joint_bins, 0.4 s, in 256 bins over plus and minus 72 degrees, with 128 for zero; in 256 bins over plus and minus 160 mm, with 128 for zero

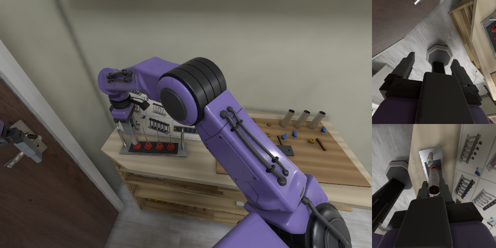R joints 132 -12 7 63 26 -80 -18, 613 -111 979, 0 -1 -100, 80 -60 0, 29. L joints 158 14 23 90 5 -90 49, 512 186 1106, 0 0 -100, 0 -100 0, 94. Torso joints 705. Base. Head -34 43. Camera 119 -46 1426, 60 -41 -69, -56 -83 0

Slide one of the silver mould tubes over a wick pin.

127 128 128 129 127 131 127 53 128 128 128 128 128 128 128 255 128 128 128 128 128 128
